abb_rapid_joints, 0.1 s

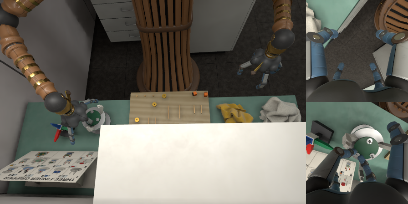R joints 70 79 -109 105 74 -75 -27, 603 -416 138, 1 0 -100, 40 92 0, 12, tips 0 -15 179, 116 0 177, 0 16 179, -129 0 171. L joints -59 -55 67 130 50 -97 104, 341 499 109, 0 0 -100, -1 -100 0, 150, tips 0 85 179, 85 0 179, 0 -84 179, -84 0 179. Torso joints 498. Base. Camera 861 50 1125, -33 -10 -94, -1 99 -10
T_ROB_R: MoveAbsJ [69.8,79.2,-109.0,105.3,73.9,-74.6,-27.2], vmax, fine, tool0;
T_ROB_R: g_MoveTo 11.5;
T_ROB_R: Set_thumb [0.0,-15.1,178.6];
T_ROB_R: Set_index [116.2,-0.1,176.7];
T_ROB_R: Set_middle [0.0,16.0,179.0];
T_ROB_R: Set_ring [-128.9,0.0,171.2];
T_ROB_L: MoveAbsJ [-59.1,-55.2,67.2,130.2,49.7,-97.0,103.5], vmax, fine, tool0;
T_ROB_L: g_MoveTo 149.7;
T_ROB_L: Set_thumb [0.0,84.9,179.1];
T_ROB_L: Set_index [84.6,0.4,179.2];
T_ROB_L: Set_middle [0.1,-84.4,179.4];
T_ROB_L: Set_ring [-84.4,0.0,179.2];
Set_torso [498.3];
Set_base [0.0,0.0,0.0];

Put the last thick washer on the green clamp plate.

T_ROB_R: MoveAbsJ [69.8,78.7,-109.3,104.9,73.4,-74.2,-27.3], vmax, fine, tool0;
T_ROB_R: g_MoveTo 0.0;
T_ROB_R: Set_thumb [0.0,-6.7,174.2];
T_ROB_R: Set_index [116.3,-0.1,176.6];
T_ROB_R: Set_middle [0.0,3.8,172.6];
T_ROB_R: Set_ring [-129.5,0.0,170.8];
T_ROB_L: g_MoveTo 150.2;
T_ROB_L: Set_thumb [0.0,85.1,179.1];
T_ROB_L: Set_index [84.5,0.3,179.2];
T_ROB_L: Set_middle [0.1,-84.7,179.4];
T_ROB_L: Set_ring [-84.7,0.0,179.2];
